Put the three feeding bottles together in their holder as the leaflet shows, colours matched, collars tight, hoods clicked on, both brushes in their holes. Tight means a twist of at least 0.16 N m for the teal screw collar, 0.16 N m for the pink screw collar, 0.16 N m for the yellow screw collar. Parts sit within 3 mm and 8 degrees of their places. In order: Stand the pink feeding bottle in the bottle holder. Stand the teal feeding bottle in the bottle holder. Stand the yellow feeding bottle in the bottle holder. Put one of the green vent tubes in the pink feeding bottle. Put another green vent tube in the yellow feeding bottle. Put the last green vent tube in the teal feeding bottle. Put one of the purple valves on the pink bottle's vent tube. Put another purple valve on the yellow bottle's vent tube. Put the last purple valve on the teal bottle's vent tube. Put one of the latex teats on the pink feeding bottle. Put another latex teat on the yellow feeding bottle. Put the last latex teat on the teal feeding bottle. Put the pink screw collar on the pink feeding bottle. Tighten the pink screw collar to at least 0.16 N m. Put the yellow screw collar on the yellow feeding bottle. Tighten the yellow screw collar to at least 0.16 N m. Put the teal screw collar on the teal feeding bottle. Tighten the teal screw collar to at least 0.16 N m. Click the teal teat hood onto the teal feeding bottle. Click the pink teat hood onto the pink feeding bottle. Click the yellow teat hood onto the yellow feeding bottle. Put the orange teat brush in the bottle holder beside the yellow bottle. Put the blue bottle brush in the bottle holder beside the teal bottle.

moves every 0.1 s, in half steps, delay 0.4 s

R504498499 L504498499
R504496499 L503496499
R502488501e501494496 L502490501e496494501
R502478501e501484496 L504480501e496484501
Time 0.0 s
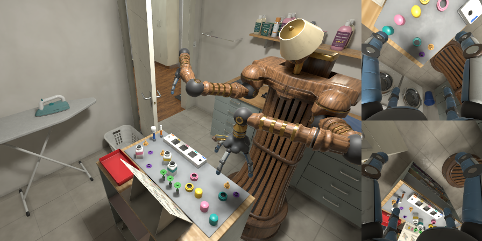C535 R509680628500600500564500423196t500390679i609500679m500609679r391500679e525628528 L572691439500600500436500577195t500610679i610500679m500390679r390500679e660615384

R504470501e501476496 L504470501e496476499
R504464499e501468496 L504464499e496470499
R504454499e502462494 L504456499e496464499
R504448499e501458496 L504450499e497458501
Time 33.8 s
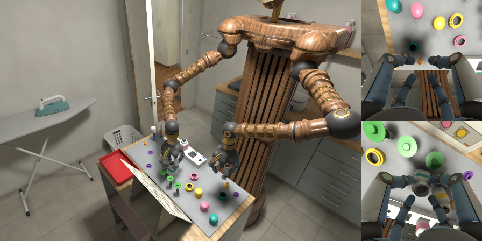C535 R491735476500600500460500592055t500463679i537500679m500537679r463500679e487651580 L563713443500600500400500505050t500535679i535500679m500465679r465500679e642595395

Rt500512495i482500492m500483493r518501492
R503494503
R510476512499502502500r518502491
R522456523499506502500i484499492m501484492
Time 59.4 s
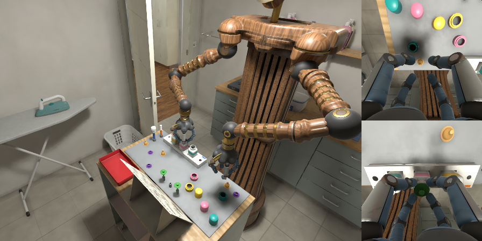C535 R511728528501600500506500600041t500470678i530500679m500530679r470500679e493650631 L562713443500600500400500504050t500535679i535500679m500465679r465500679e642596395

R459496408e476500408
R459498408t500499501r499500500e480496410
R458500410e483492411
R459504413e487490412
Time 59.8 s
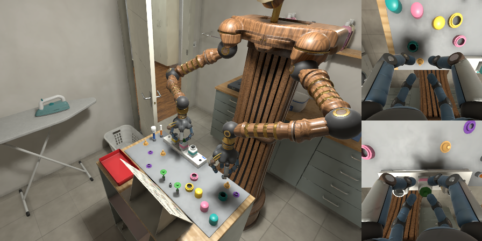C535 R505721518501600500506500600047t500467678i534500679m500534679r466500679e489649623 L563713443500600500400500504050t500535679i535500679m500465679r465500679e642596395

R457508412e491492414
R457514412
R457520412
R457524412
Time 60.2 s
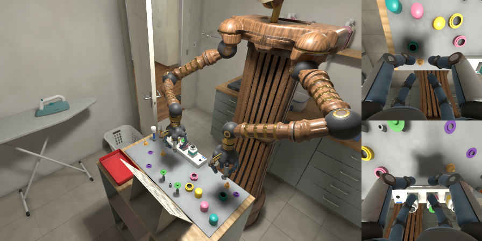C535 R494721495501600501506499600049t500466679i534500679m500534679r465500679e483647598 L563713443500600500400500505050t500535679i535500679m500465679r465500679e642595394

R460526417
R465522432
R472516449
R484508473
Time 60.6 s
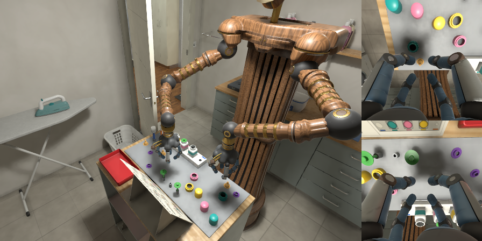C535 R485726474502600502506498600049t500466679i534500679m500534679r465500679e483644578 L563713443500600500400500505050t500535679i535500679m500465679r465500679e642595394

R496502494
hold
hold
hold
